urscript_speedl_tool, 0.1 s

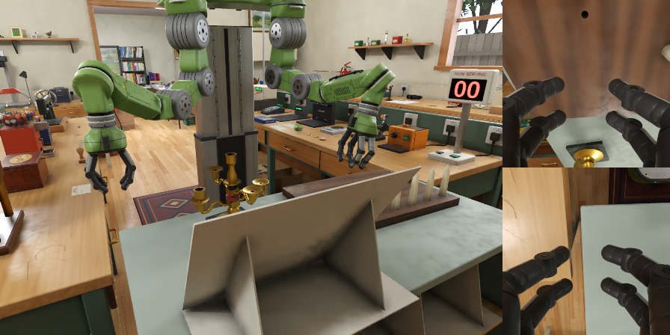R -356 291 722, 0 100 0, 89 0 45, 29, tips 18 -23 147, 18 22 147, -18 22 147, -18 -22 147. L 308 308 914, -24 97 -7, 27 0 -96, 41, tips 18 29 146, 18 -29 147, -18 -28 146, -18 29 147. Base. Camera 1321, -1 33 94, 100 2 0

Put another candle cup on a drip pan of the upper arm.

speedl(in_tool([0.000, 0.000, 0.000, 0.00, 0.00, 0.00]), a=5) # right
rq_move(195) # right
set_thumb([0.000, 0.000, 0.000]) # right
set_index([0.000, 0.000, 0.000]) # right
set_middle([0.000, 0.000, 0.000]) # right
set_ring([0.000, 0.000, 0.000]) # right
speedl(in_tool([0.235, -0.023, 0.040, 0.00, 0.00, 0.00]), a=5) # left
rq_move(171) # left
set_thumb([0.000, 0.000, 0.000]) # left
set_index([0.000, 0.000, 0.000]) # left
set_middle([0.000, 0.000, 0.000]) # left
set_ring([0.000, 0.000, 0.000]) # left
set_base([0.000, 0.000, 0.00])
